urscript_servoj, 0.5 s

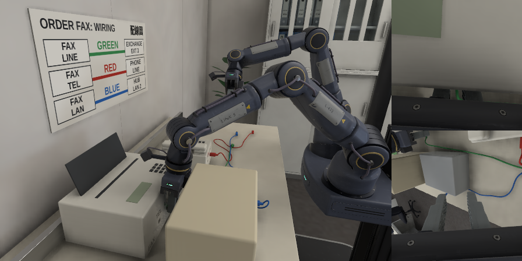R joints -48 39 -39 79 51 70 -3, 491 86 247, -1 71 -71, 1 -71 -71, 28. L joints 3 50 -43 61 21 62 -37, 584 457 47, 13 0 -99, 2 -100 1, 13. Torso joints 418. Base. Camera 373 1021 492, 24 -91 -34, -97 -26 2
servoj([-0.8446, 0.6780, -0.6820, 1.3830, 0.8943, 1.2229, -0.0447]) # right
rq_move(191) # right
servoj([0.0537, 0.8734, -0.7518, 1.0562, 0.3626, 1.0789, -0.6377]) # left
rq_move(225) # left
set_torso([0.418])
set_base([0.000, 0.000, 0.0000])

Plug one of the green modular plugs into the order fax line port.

servoj([-0.8411, 0.6823, -0.6811, 1.3776, 0.8956, 1.2255, -0.0441]) # right
servoj([0.0654, 0.8938, -0.7444, 1.0186, 0.3704, 1.0818, -0.6309]) # left
rq_move(255) # left
set_base([0.000, 0.000, -0.0001])
